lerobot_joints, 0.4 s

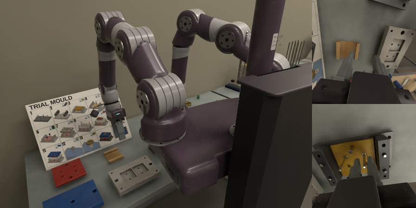R joints -27 52 10 111 0 7 18, 370 -29 82, 0 0 -100, 17 -99 0, 18. L joints 10 46 18 97 0 35 -91, 394 249 121, -26 -4 -96, -95 -15 26, 45. Torso joints 866. Base. Camera -378 387 644, 83 -34 -44, -40 -91 -5
{"right_j1.pos": -27.3, "right_j2.pos": 51.8, "right_j3.pos": 10.2, "right_j4.pos": 111.3, "right_j5.pos": -0.5, "right_j6.pos": 6.9, "right_j7.pos": 18.0, "right_grip.pos": 19, "left_j1.pos": 9.9, "left_j2.pos": 45.6, "left_j3.pos": 17.7, "left_j4.pos": 96.6, "left_j5.pos": -0.4, "left_j6.pos": 35.3, "left_j7.pos": -90.7, "left_grip.pos": 48, "t1.pos": 865.8, "forward.pos": 0.0, "left.pos": 0.0, "turn_left.pos": 0.0}

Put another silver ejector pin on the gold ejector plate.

{"right_j1.pos": -26.9, "right_j2.pos": 47.0, "right_j3.pos": 9.5, "right_j4.pos": 114.1, "right_j5.pos": -0.3, "right_j6.pos": 9.6, "right_j7.pos": 17.5, "right_grip.pos": 19, "left_j1.pos": 9.9, "left_j2.pos": 45.6, "left_j3.pos": 17.7, "left_j4.pos": 96.6, "left_j5.pos": -0.4, "left_j6.pos": 35.2, "left_j7.pos": -90.7, "left_grip.pos": 48, "t1.pos": 865.8, "forward.pos": -0.2, "left.pos": 0.0, "turn_left.pos": 0.0}
